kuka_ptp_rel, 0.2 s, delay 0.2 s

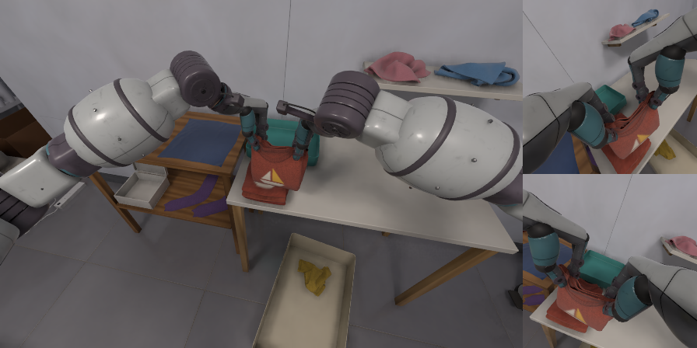R joints 94 41 -66 123 41 -89 82, 694 -43 997, 7 20 -98, 99 -13 5, 2, tips 21 42 154, 30 64 155, 6 66 155. L joints 85 43 -52 113 62 -71 34, 725 67 995, -5 -21 -98, -88 47 -5, 1, tips 21 -41 154, 31 -62 155, 6 -62 155. Torso joints 429. Base. Head 6 46. Camera 220 8 1383, 69 7 -72, 11 -99 0

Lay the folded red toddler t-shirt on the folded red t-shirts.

R: PTP_REL {A1 -0.22, A2 -0.30, A3 0.12, A4 0.11, A5 0.81, A6 1.56, A7 -1.75}
R: GRIP(0.0)
L: PTP_REL {A1 -0.76, A2 1.51, A3 0.49, A4 1.97, A5 -1.12, A6 -0.82, A7 2.90}
L: GRIP(0.0)
